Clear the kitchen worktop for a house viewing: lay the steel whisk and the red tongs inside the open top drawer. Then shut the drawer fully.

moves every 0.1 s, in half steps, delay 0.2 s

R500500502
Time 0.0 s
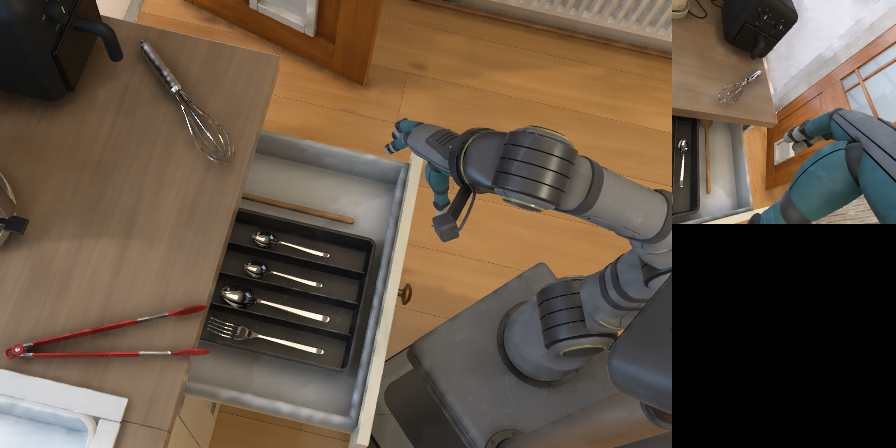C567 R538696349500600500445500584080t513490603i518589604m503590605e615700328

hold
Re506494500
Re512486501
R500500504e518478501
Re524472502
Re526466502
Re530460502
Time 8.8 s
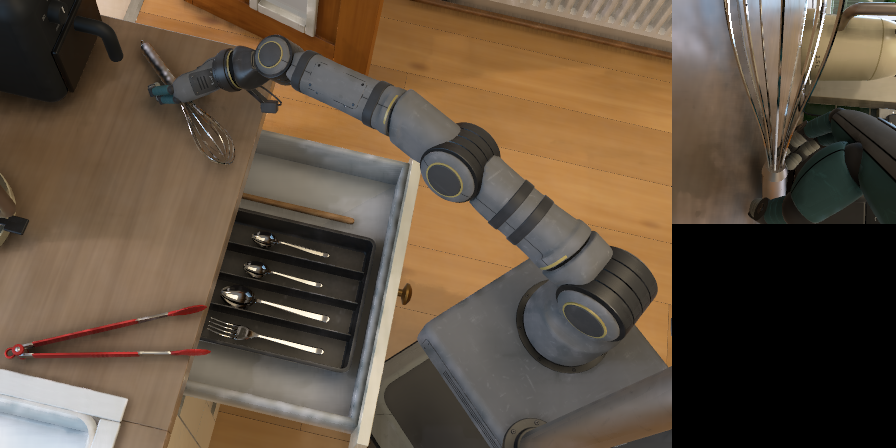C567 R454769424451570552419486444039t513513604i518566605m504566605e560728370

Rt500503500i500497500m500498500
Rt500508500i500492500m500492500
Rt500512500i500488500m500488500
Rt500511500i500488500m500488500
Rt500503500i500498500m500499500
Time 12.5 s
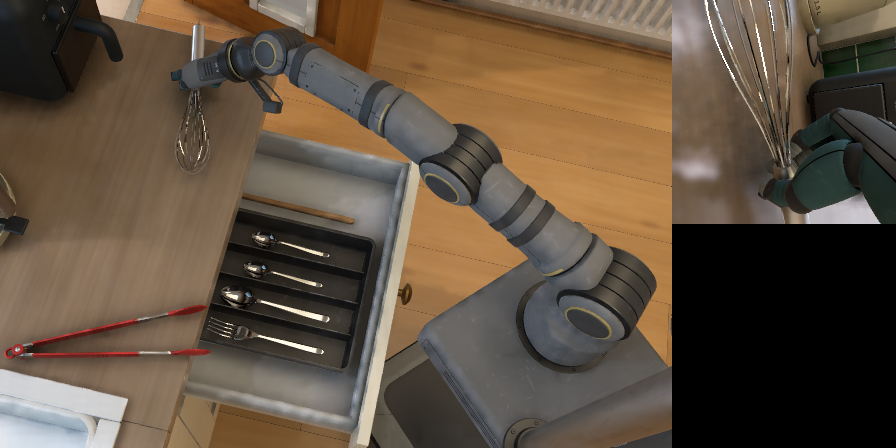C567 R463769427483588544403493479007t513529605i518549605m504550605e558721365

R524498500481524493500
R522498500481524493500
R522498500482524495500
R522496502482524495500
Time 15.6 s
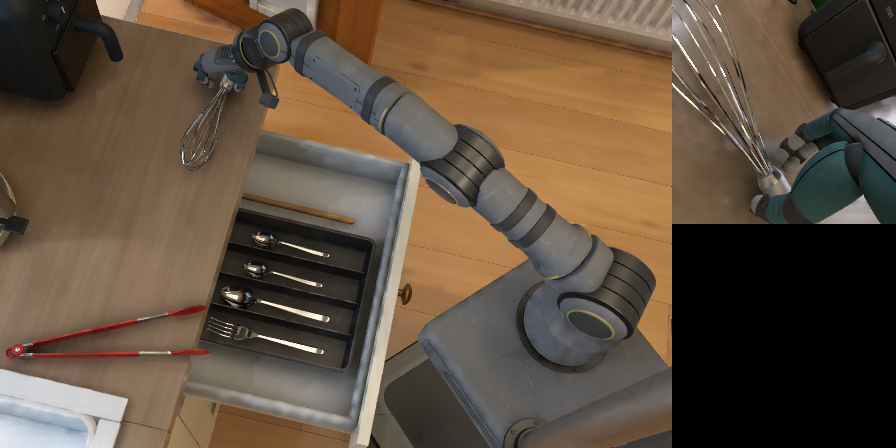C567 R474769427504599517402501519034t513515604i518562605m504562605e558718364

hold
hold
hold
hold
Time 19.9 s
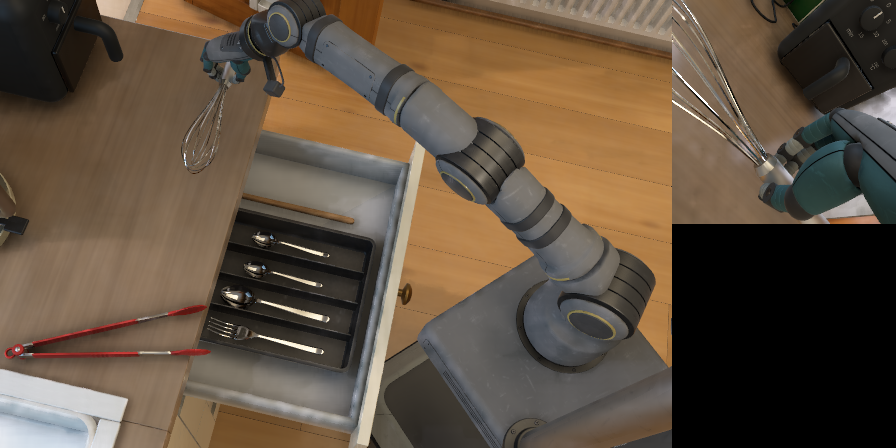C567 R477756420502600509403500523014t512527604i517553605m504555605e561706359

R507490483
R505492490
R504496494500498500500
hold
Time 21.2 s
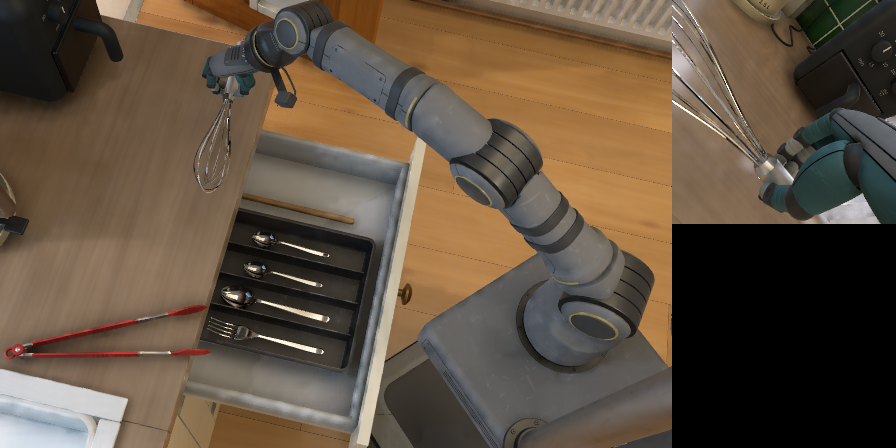C567 R479754411501600508401500513014t512527604i517553605m504555605e564698354

R527500414496468500500
R529500407496466498500
R529500405496464498500
R529500405496462498500
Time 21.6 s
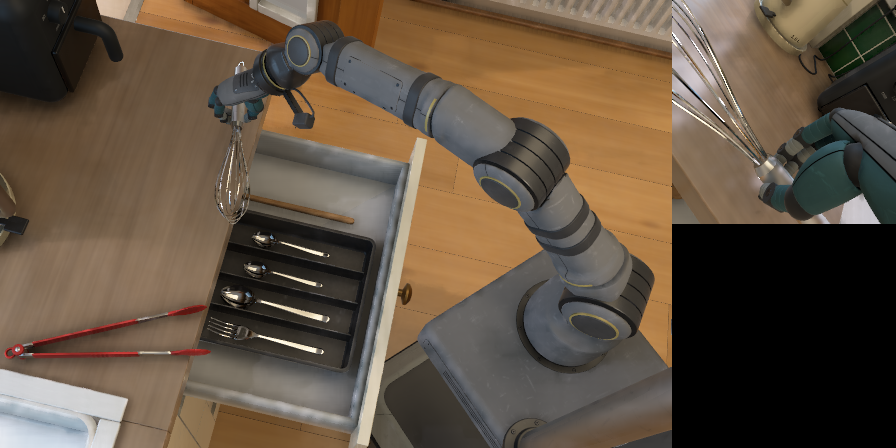C567 R483754398499600507400500496014t512527604i517553605m504555605e570690350

R529500405494462498500
R531500405494462498500
R531500405494462496500
R529500407494462496500t500516495i500487496
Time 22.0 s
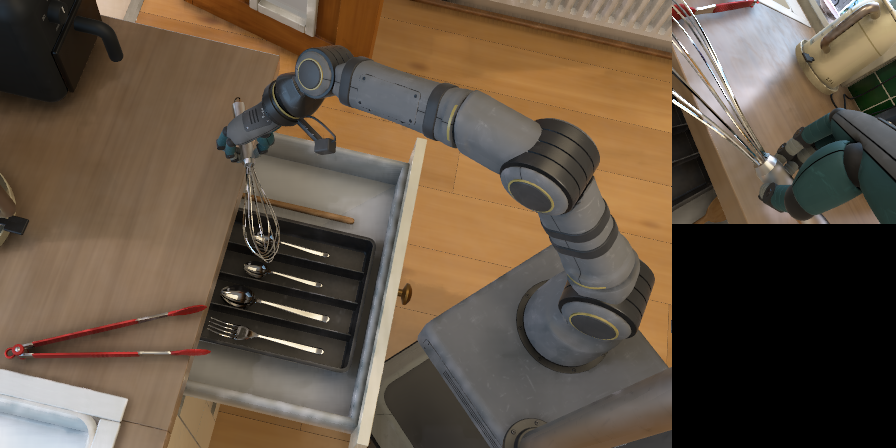C567 R487754382499600505403500475014t512527604i517553605m504555605e575685347

R527502408494462496500
R525504410494462496500
R525502412494464496500
R525502414494464496500i499490496m500495498e508490479
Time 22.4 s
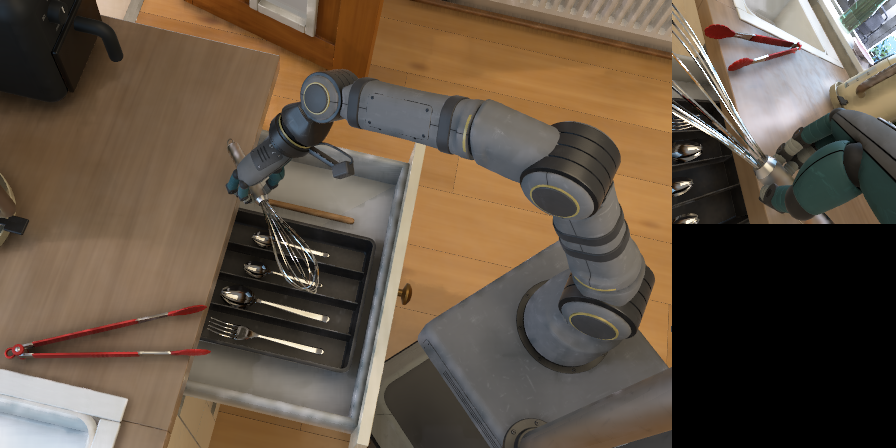C567 R491755366500600502411501455014t511526604i518552605m504555605e579682344

R525500416494464496500t503515495i499491497
R527502418494462494500
R528504420494462494500m500496498
R528506424494462494500
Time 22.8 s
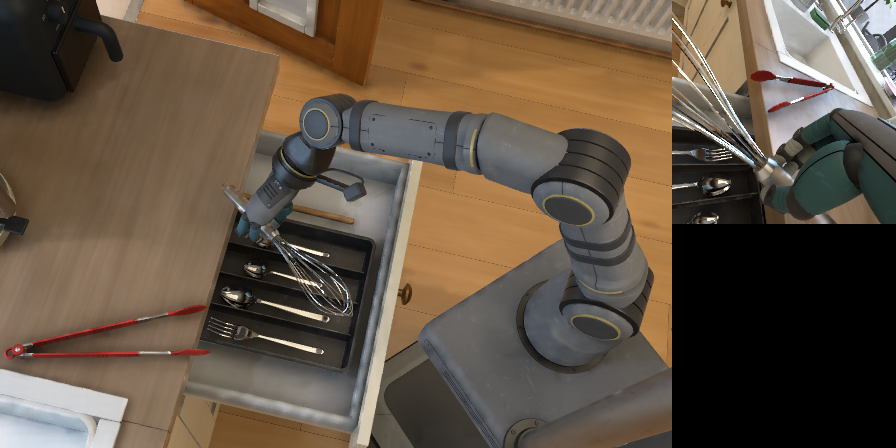C567 R495755352502600499422501438014t511526604i517552605m503554605e580680341

R526508426493464493500
R526510428493464493500
R526512430493464491500t503516495i500490496m500495499
R524512430493464491500
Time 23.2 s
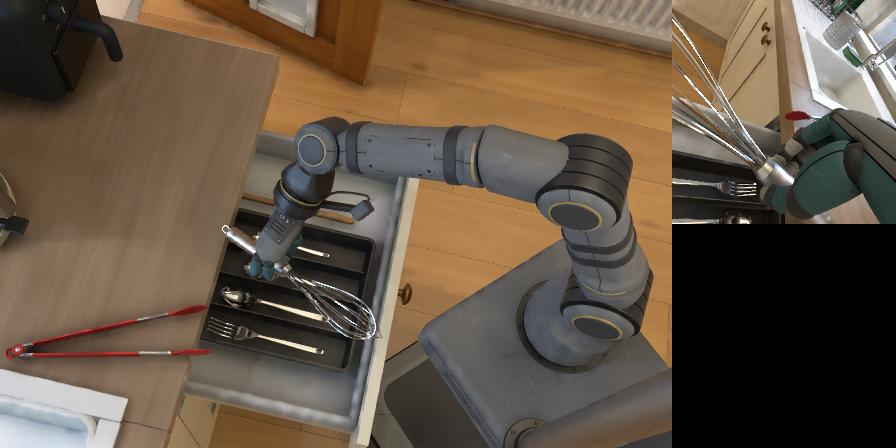C567 R499757339506600496436501423014t511526604i517552605m503555605e580680339

R522514430493464491500
R520516430493464491500
R516520430493464491500
R510526429493464489500
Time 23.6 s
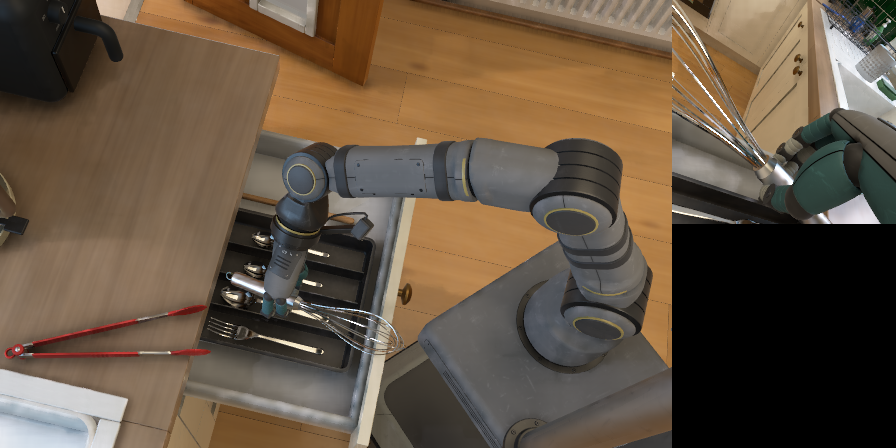C567 R503759327512599495453501412014t512526604i518552605m503555605e577681338

R503534432495466488500
R497544442495472490500
R494552452495480492500
R493556466498486494500
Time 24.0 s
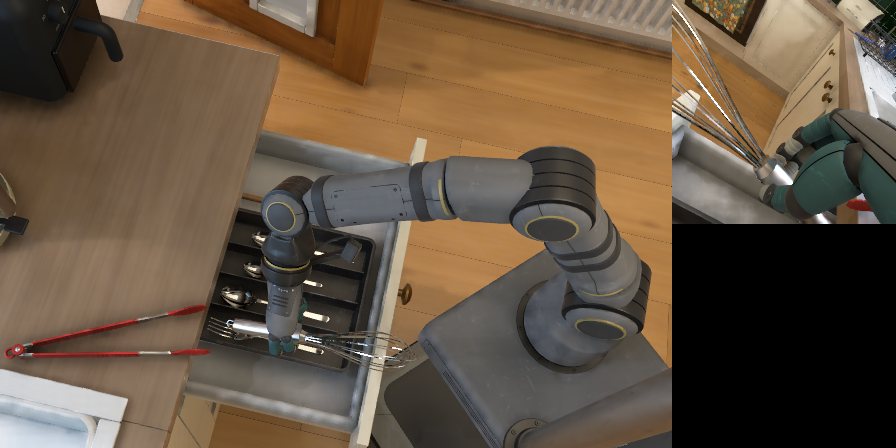C567 R504765316519598495471501404014t512526604i518552605m503555605e571685338

R496554476498490494500
R497546484
R499538488498496496500
R499526492500496498500
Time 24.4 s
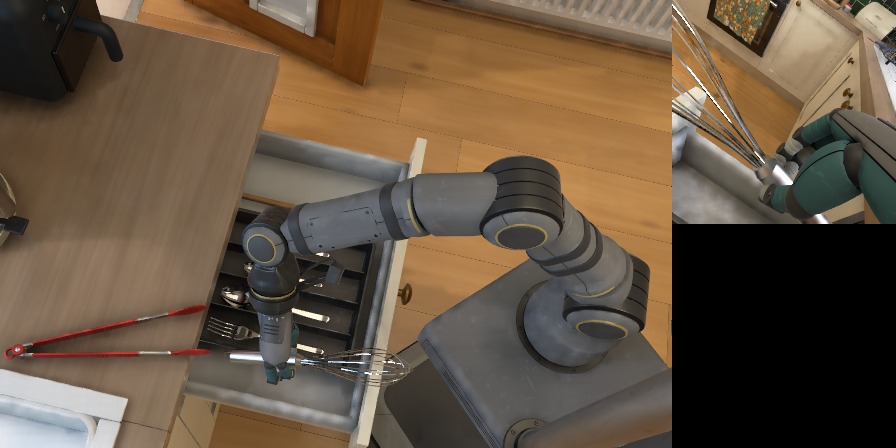C567 R503774311523597495478500403014t512526604i518552605m503555605e564691338

R500518494
R500510498
hold
hold
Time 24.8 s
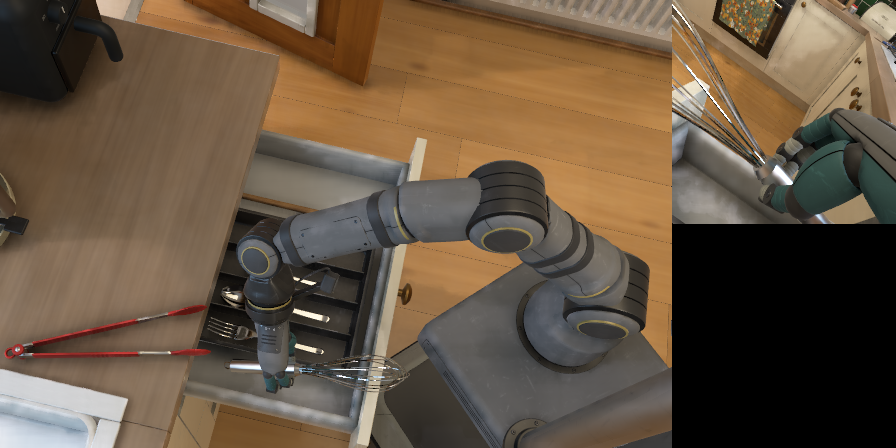C567 R503778309524597495479500402014t512526604i518552605m503555605e562693338

hold
R498500502
R498504502t504516494
R494508502
R492512503500502498500e488512495
R486518505e484518495
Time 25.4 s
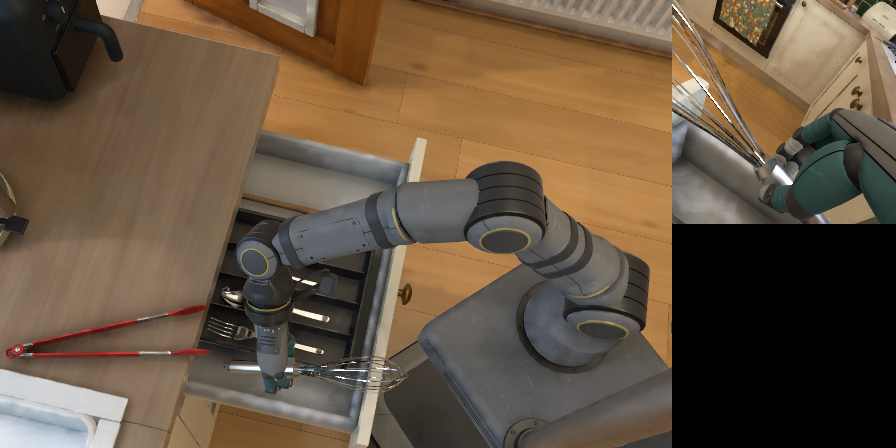C567 R502778309524597495479500402014t512526604i518553605m503554605e561694338

R482522505t502517494i499488496
R479528508498502500500
R477530508498504500500
R475534508
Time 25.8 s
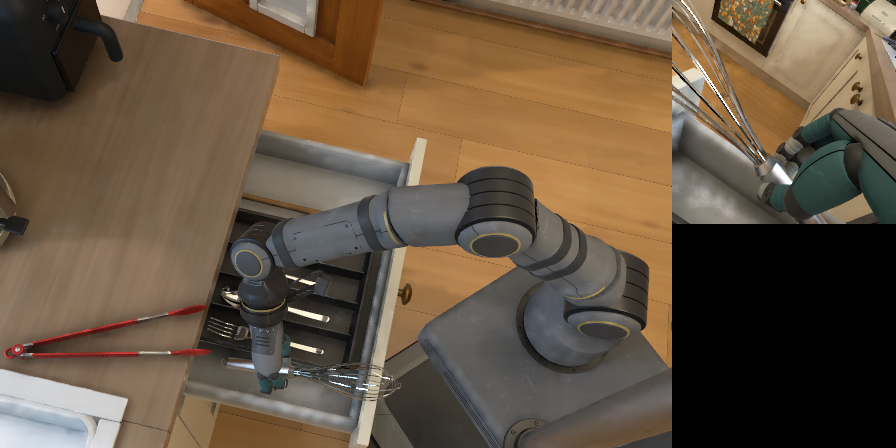C567 R500781310525597495478501402014t513527604i518553605m503554605e558697337

R475534508500504500500
R475536508500504502500
R475536508
R473536508500502506500
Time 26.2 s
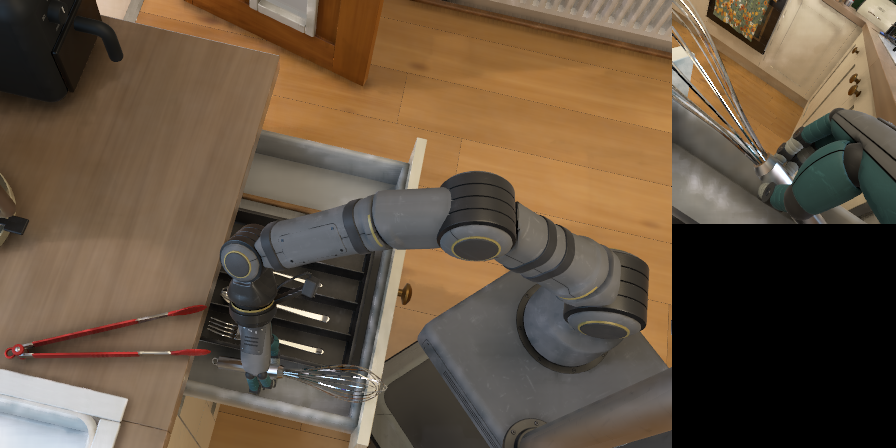C567 R495787311525597494477500403014t513527604i518553605m503554605e554703338

R473534508503502508500
R473534508503502512500
R473532508503502514500
R473530508503502518500t501517494
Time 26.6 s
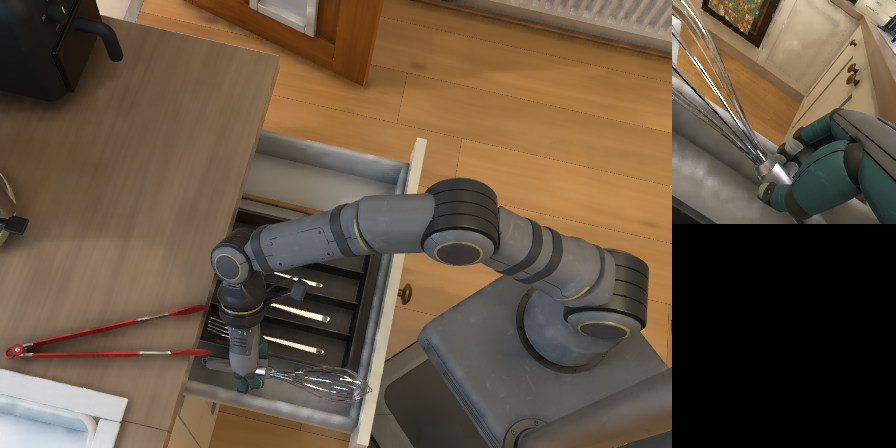C567 R491793312523597494475500403014t513527604i518553605m503554605e552708339

R475528508506500520500
R478524506506500522500
R482520503506500520500
R486518501506500520500
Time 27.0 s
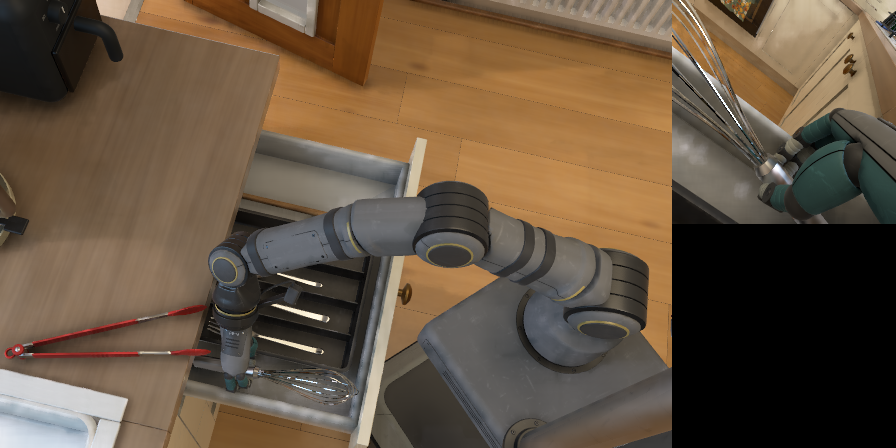C567 R486798314513599496475500403014t513527604i518553605m503554605e551710340

R490516499505500518500
R494514496505500516500t500517494i500489496
R496512494505500512500t500516495i500490497m500498499
R498510494505500510500t500515495
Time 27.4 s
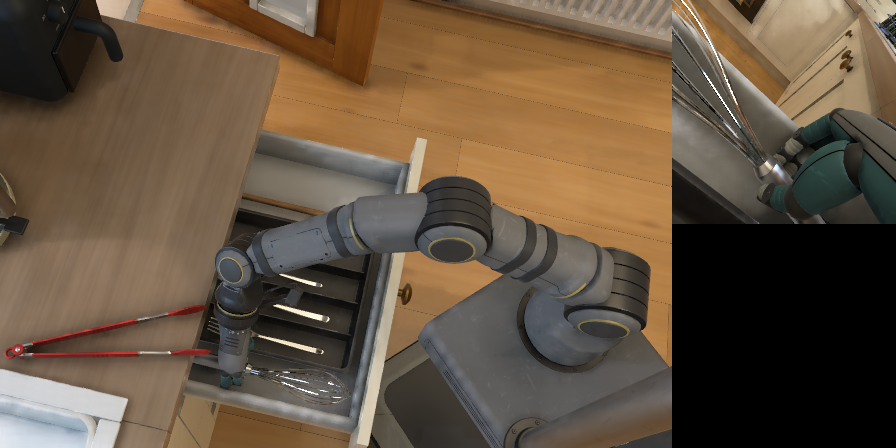C567 R484800315502600498474499403014t513526604i518552605m504553605e551709341

R498510494507500507500i499491497
Rt500514495i499492497m500499498
R499510492t500513496
R499510492504500500500i500493498m500499499
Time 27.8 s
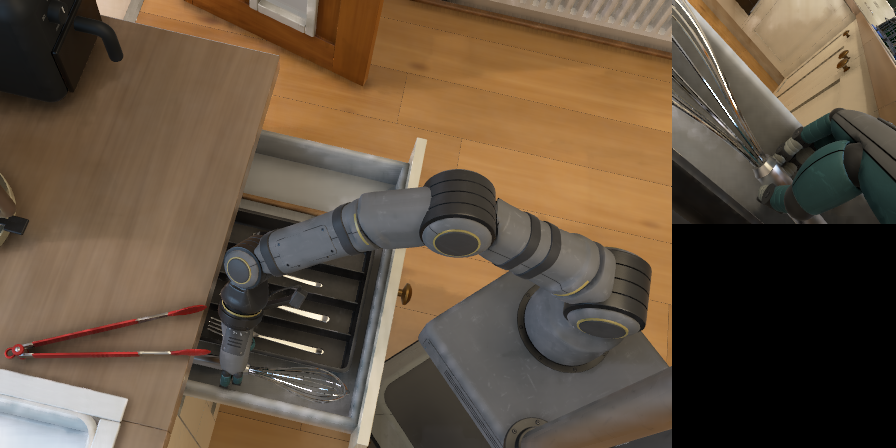C567 R483801315495600500474498403014t512526604i518552605m504553605e552708342

Rt502516495i500492497m500498498
Rt502517494i499491497m499497498
Ri499491497
hold
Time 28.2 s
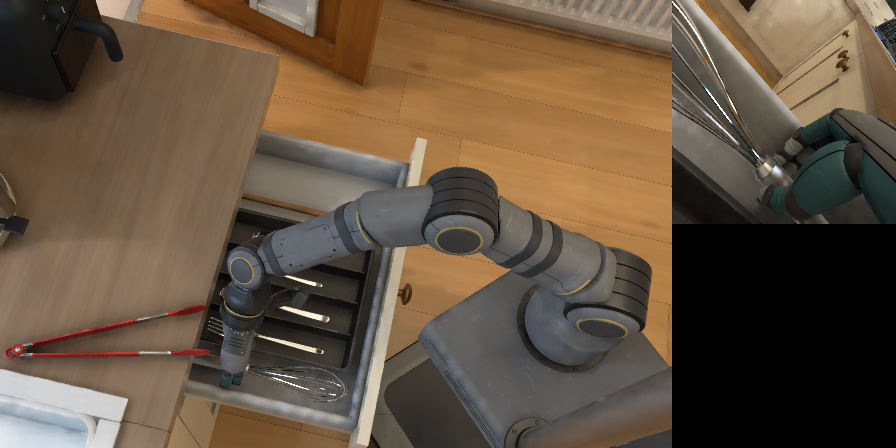C567 R483801315493600500474498403014t512525604i518552605m504552605e553708343

R499508492t501518494
hold
R500508494
R500510496
R500510500
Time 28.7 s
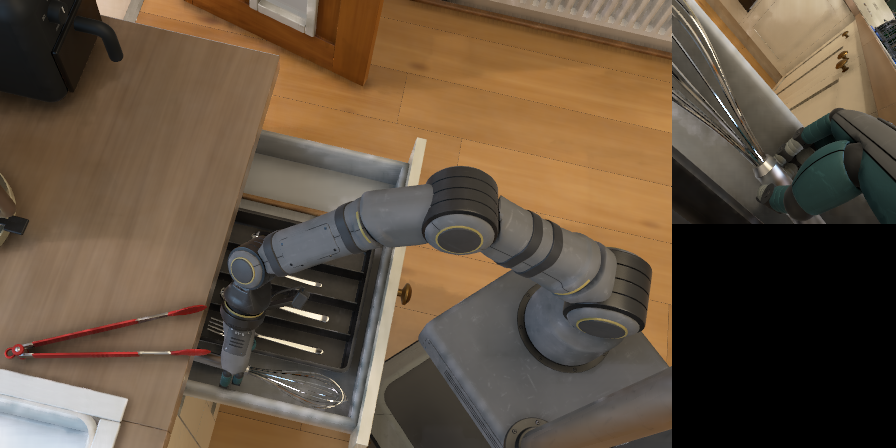C567 R483801315493600500474498403014t513525604i517552605m503552605e553707343

R502512504
R502514506502500496500
R502516506500500498500
R502514502496500498500
R502506502496500500500
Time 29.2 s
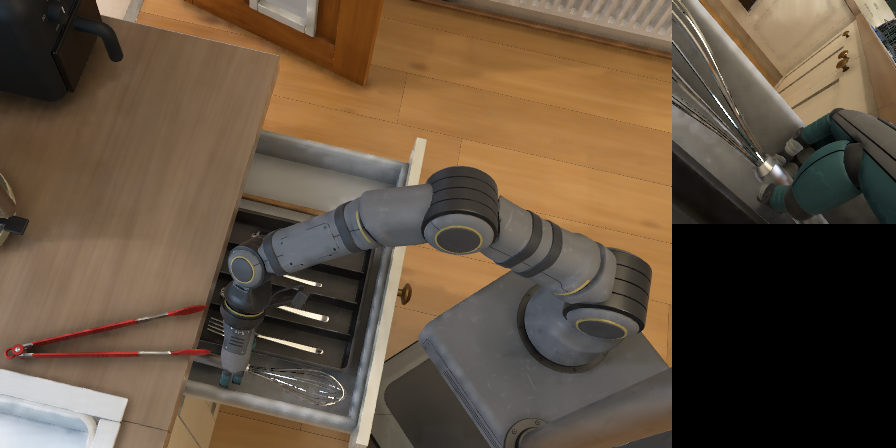C567 R483802316494600499474498403014t513526604i517552605m503553605e552709343

R504504502496500500500t502517494i500489496m501496498
Rm501495498
hold
Rt502518494
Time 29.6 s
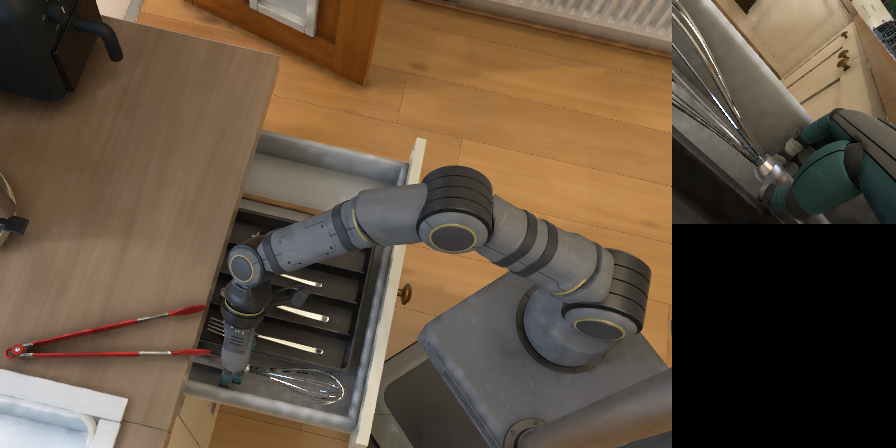C567 R483804316493600497474496403014t512526604i518552605m503554604e552710345

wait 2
R500500502
hold
R500504500500502504500
R502506502500504506500
R502510502501504508500
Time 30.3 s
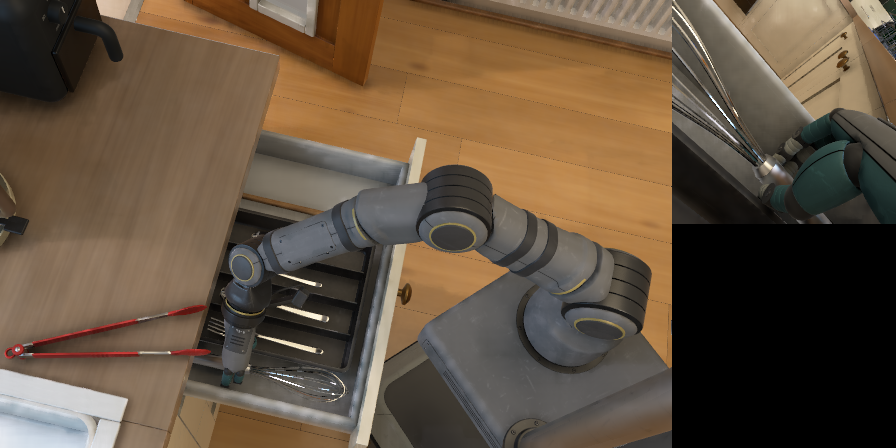C567 R483804316493600497474496403014t513526604i518552605m504554604e552710345

R500498502500498498500t503517494
hold
hold
hold
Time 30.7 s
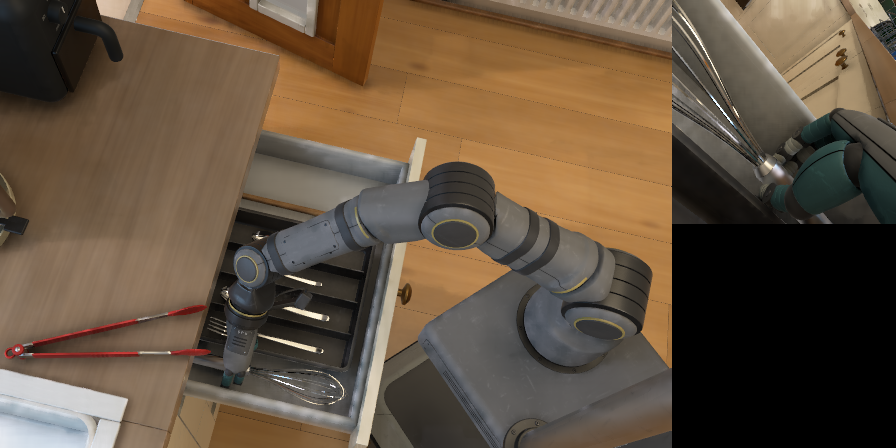C567 R483805316492600497474495404014t513526604i518553605m504554605e552710345

hold
hold
hold
R502498500500502502500
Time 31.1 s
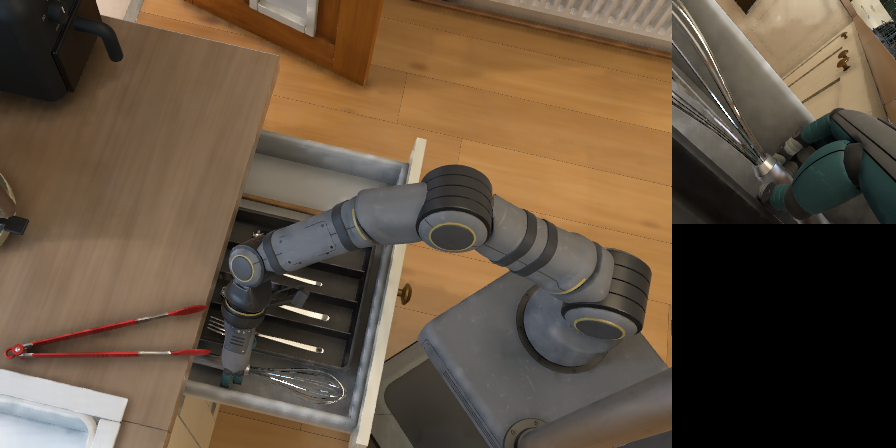C567 R483804316493600497474496403014t513526604i518553605m504554605e552710345

R502498500500502504500
R502498502503502508500
R502496502503502512500
R502498502503502514500
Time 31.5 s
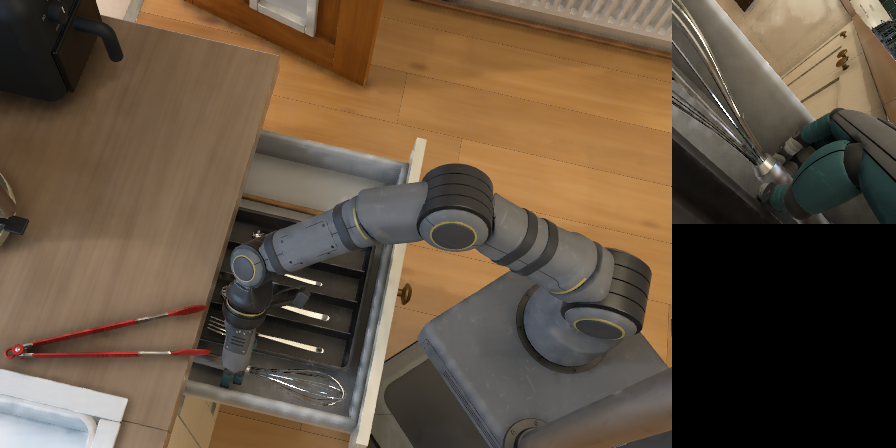C567 R483804316491600498474495404014t513526604i518553605m504554605e552709345

R500496500503504516500
R500498500503504514500
R500498502503504512500
R502498502503502510500
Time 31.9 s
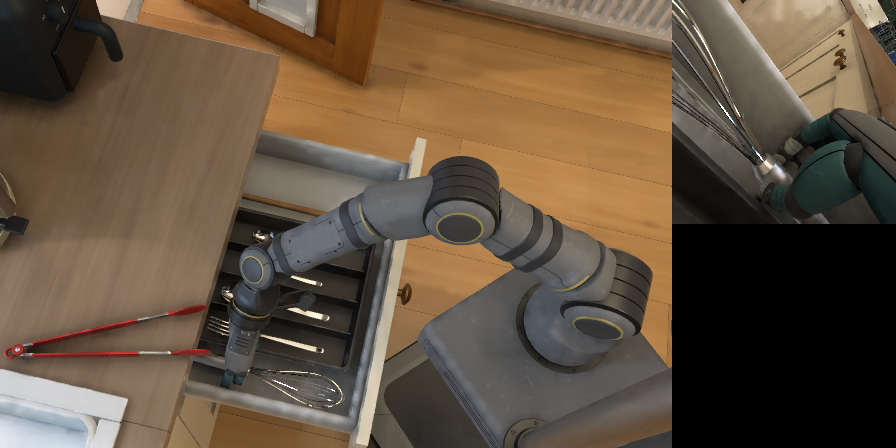C567 R482804316483599500472495404014t513526604i518553605m504554605e554707347

hold
R502498500500500504500
hold
hold
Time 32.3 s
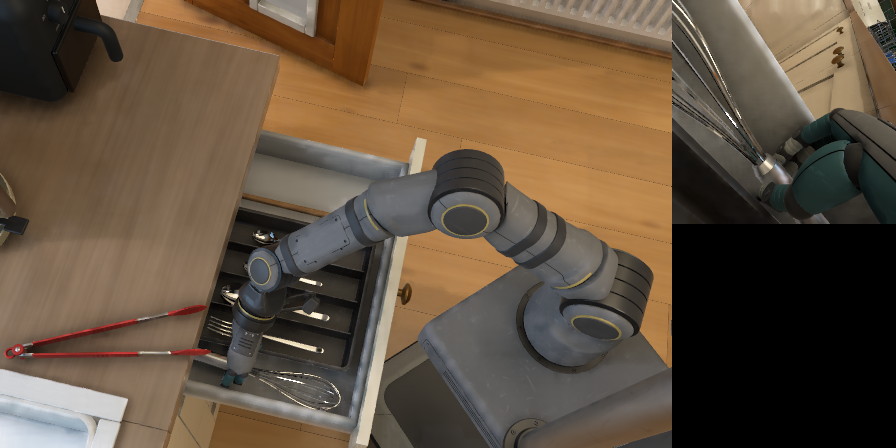C567 R482804316479598501472495404014t513526604i518553605m504554605e555706348

hold
Rt502513496i499491497m500496499
Rt501504499i500497499m500499500
Rt500499500i500501500m500501500
Rt500499500i500501500m500501500
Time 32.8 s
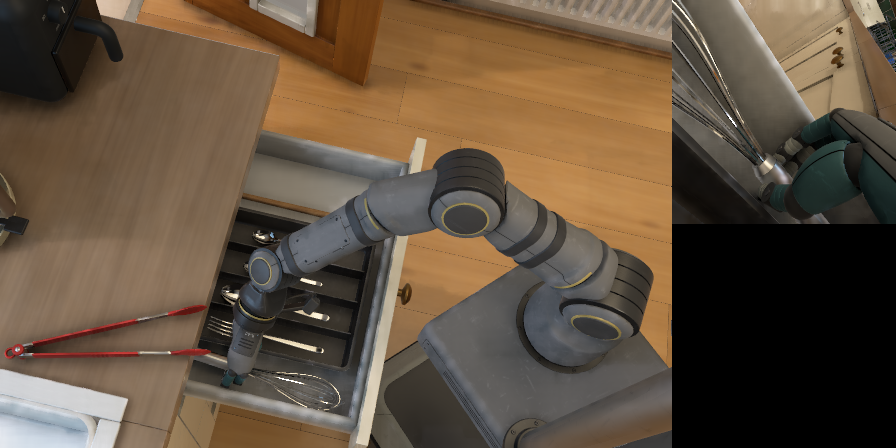C567 R482804316479598501472495404014t514526604i518553605m504554605e555706348

Rt500499500i500502500m500502500
Rt500498500i500502500m500503500
Rt500497500i500503500m500505500
Rt500496500
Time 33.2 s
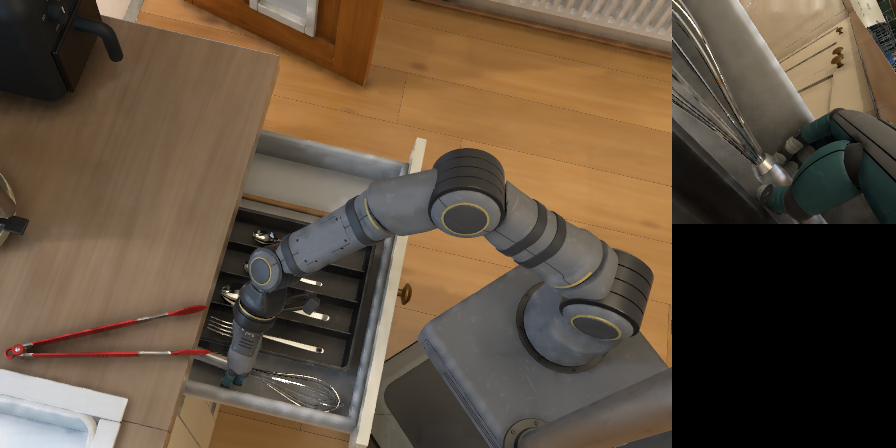C567 R482804316479598501472495404017t514524604i518555605m504555605e555706348

Rt500496500m500506500
hold
Rt500496500m500507500
Rt500496500
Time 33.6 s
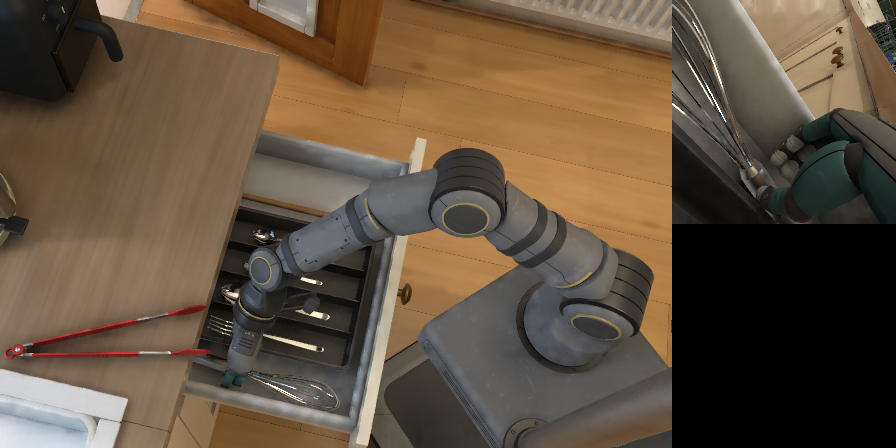C567 R482804316479598501471495404021t513523604i518557605m504555604e555706348

Rt500496500m500507501
Rt500496500m500508501
hold
Rm500508501
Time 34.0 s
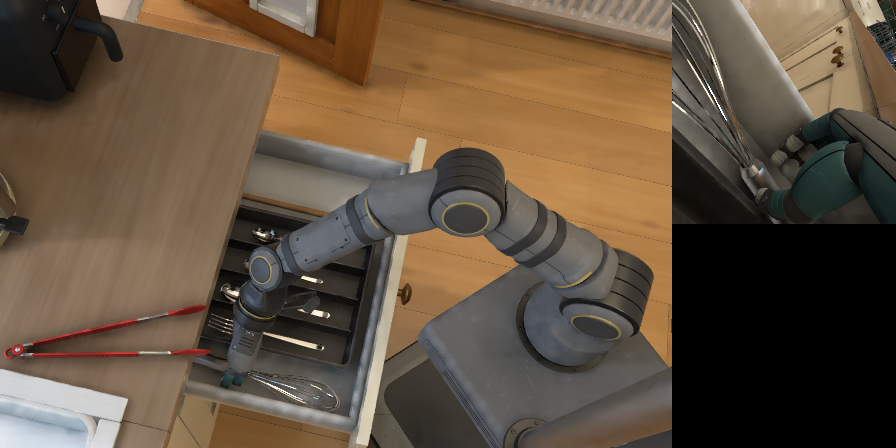C567 R482804316479598501471495404023t513521604i518558605m504557604e555706348

hold
Rm500508501
Rt500498501
hold
Rm500508500
R502494496
R504488496t501499500
R508478495
R512464495
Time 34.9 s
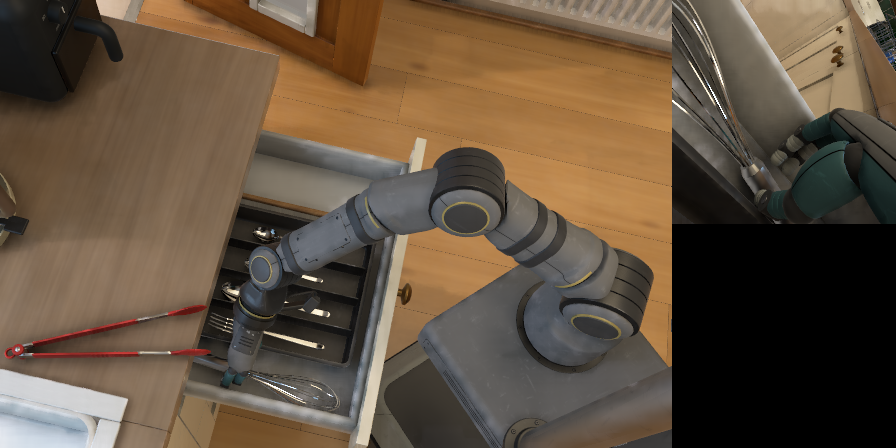C567 R483804317479598501471495404025t513520604i518558605m504559604e555706348

R518450495t500501500
R520436498t500502500
R524420500502502500500t500501500m500499501
R526406498502506498500t499500500m500494500
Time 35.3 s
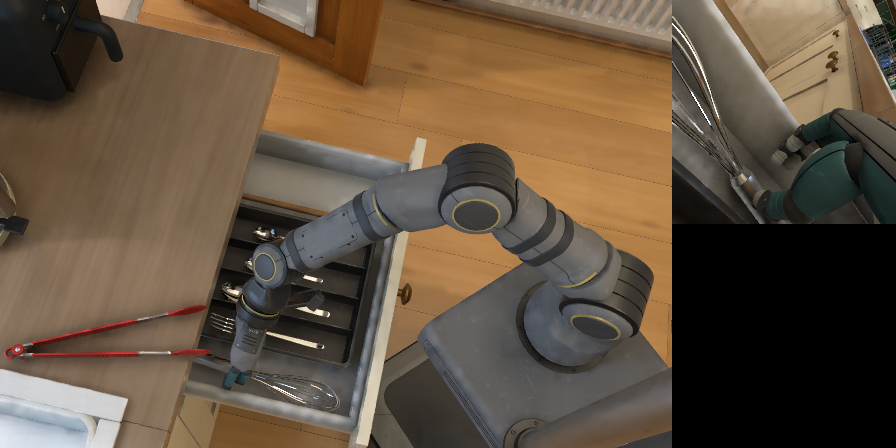C567 R485797316479598501471495404029t514520604i518558605m504565605e559701348

R528392496504514496500t499492500i500508500m500501500
R528384496506522494500t499486500i500514500m500508500
R522382496505530492500t499482500i500518500m499515500
R514388497503538492500t500483500i500517500m499515500
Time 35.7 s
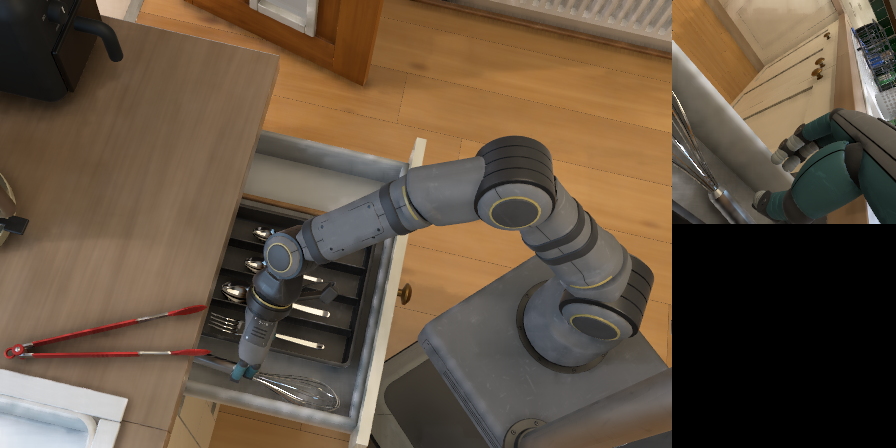C567 R489781315480598504465497406037t513515605i518564605m504565605e568689343

R504402500501544492500
R496418500497546492500
R488434501493546491500
R484444503491548491500
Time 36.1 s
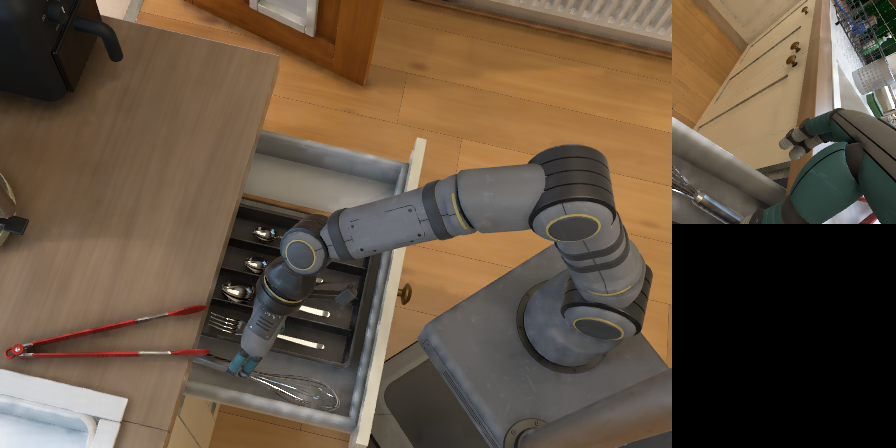C567 R490764315486599509445500416069t513499605i518580606m503580605e578680336

R482454503491548491500
R480458504489548493500
R480466504489546493500
R478470506489546493500
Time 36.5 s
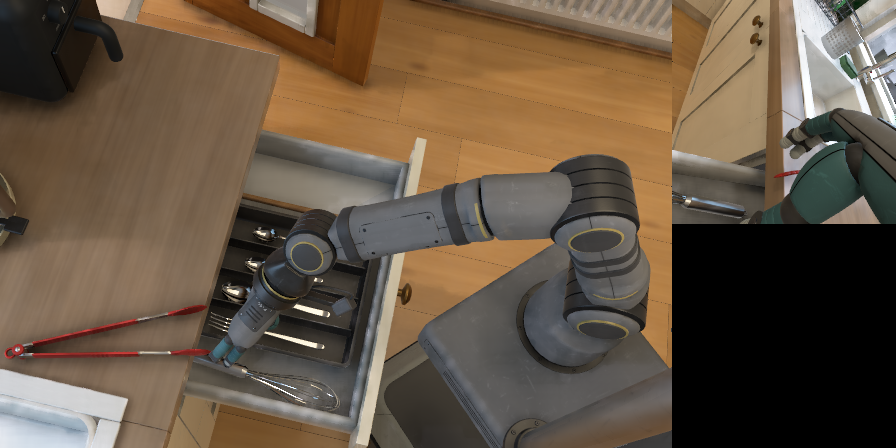C567 R487756316494600507425500434070t513498604i518581605m503580605e581679332

R478474506489546493500
R476478504490548495500
R476482504490548495500
R476486504490548497500
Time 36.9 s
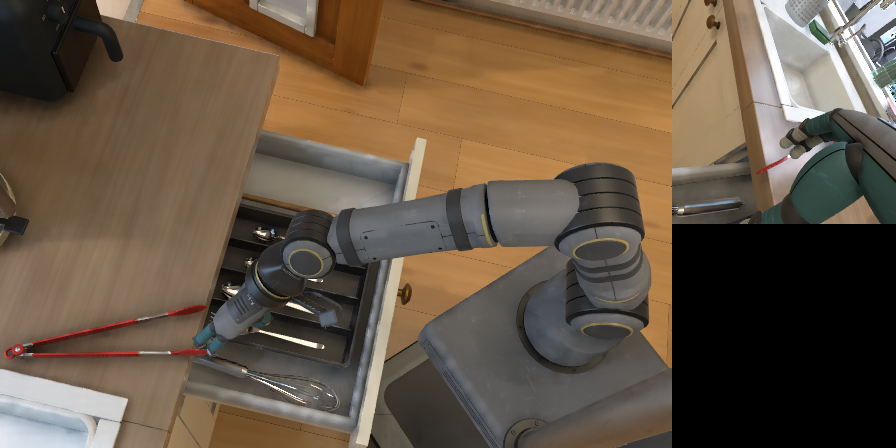C567 R484752316499600502411500455070t513498605i518581605m503580605e581678330

R474488506490548497500
R474488504490548499500
R472490504488548499500
R472490504488548501500
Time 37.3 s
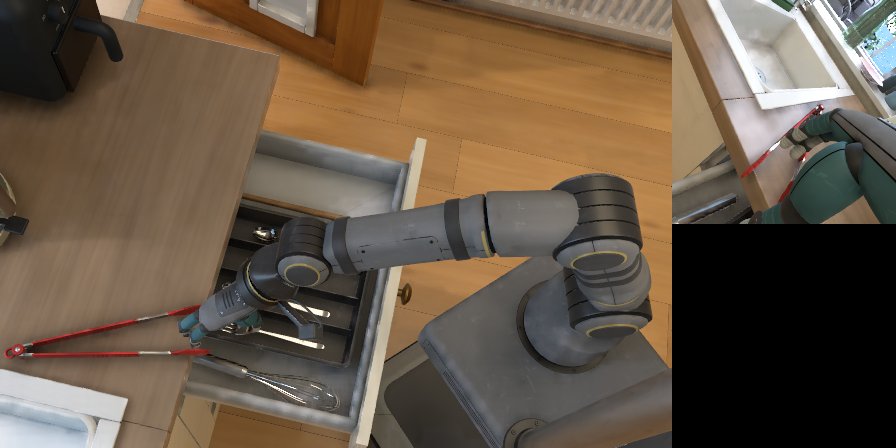C567 R480750317501600496402500481070t513498605i518581605m503580605e580679327

R472492506490548501500
R472490506490548503500e487510465
R472492506490548503500
R470492506490548503500
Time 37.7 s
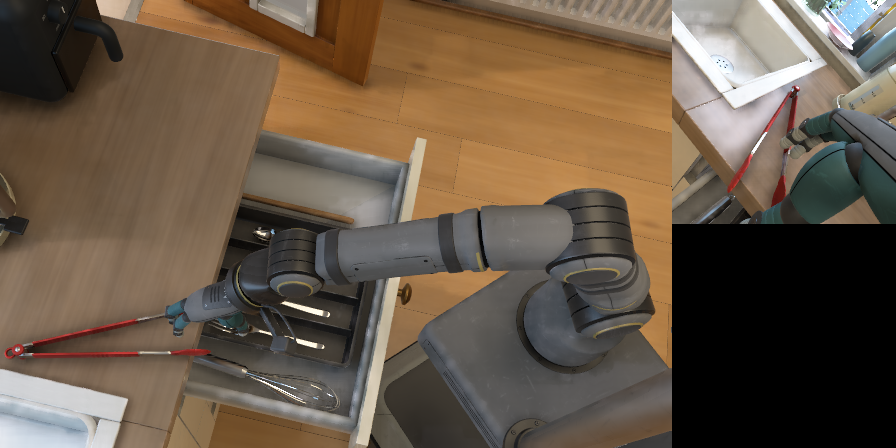C567 R475749317499599490400500508070t513498605i518581605m503580605e578680323

R470492506490548503500
R470494506490548505500
R470496504490548505500
R468496505491548507500
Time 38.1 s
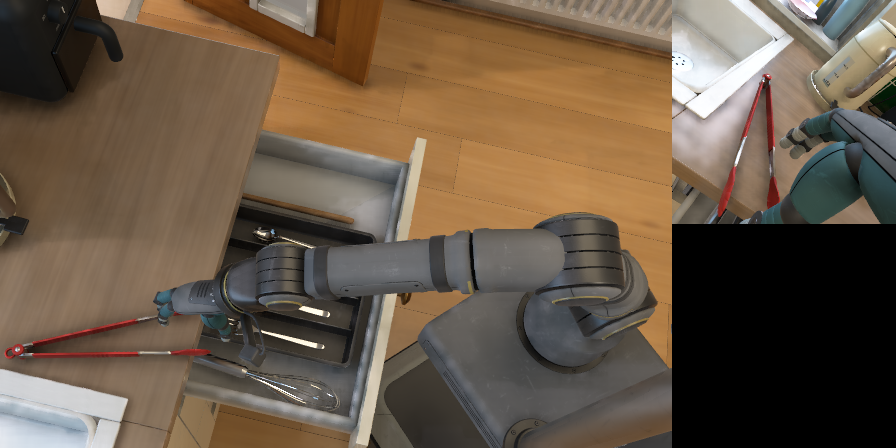C567 R470748318495599485406500534070t513498605i518581605m503580605e575683317

R468498505491548507500
R468500505491548507500
R470502502491548509500
R472504502491548509500
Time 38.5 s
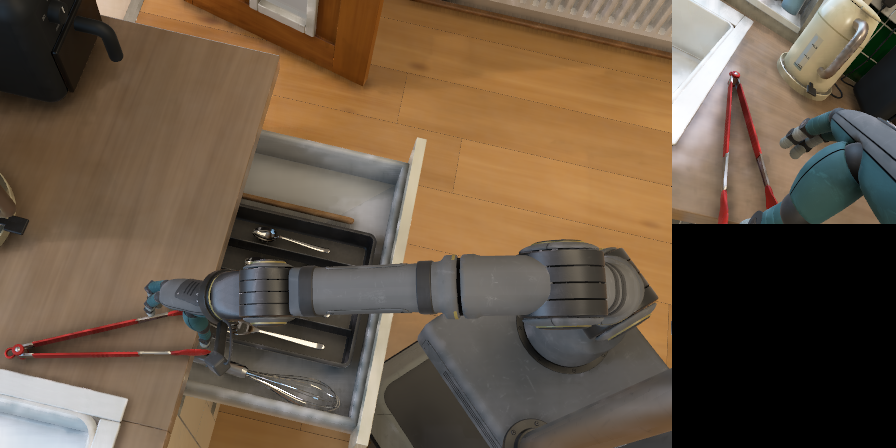C567 R465748319487598482418500558070t513498605i518581605m503580605e571687311

R472506502491546511500
R474508502491546513500
R474508502493546513500
R476510500493546515500
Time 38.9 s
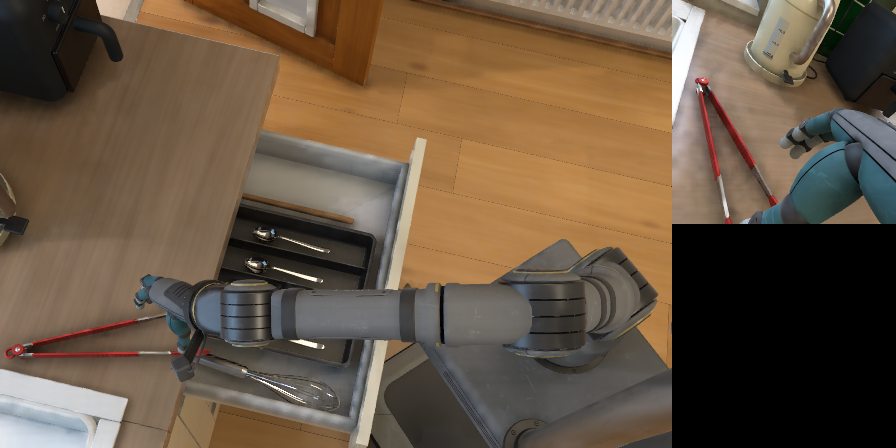C567 R460749319477596482437499577070t513498605i518581605m503580605e567692306

R476510500493544515500
R478510500493542515500
R480510502495538512500
R482510501495534512500
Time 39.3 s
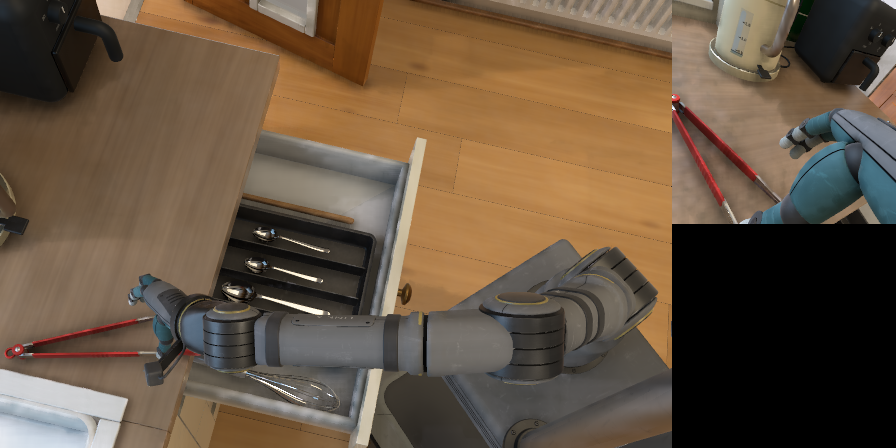C567 R456750319466593485458499591070t513498605i518581605m503580605e563699301

R484508501495530510500
R486508501497526510500
R490506501497522508500
R492506501498518506500
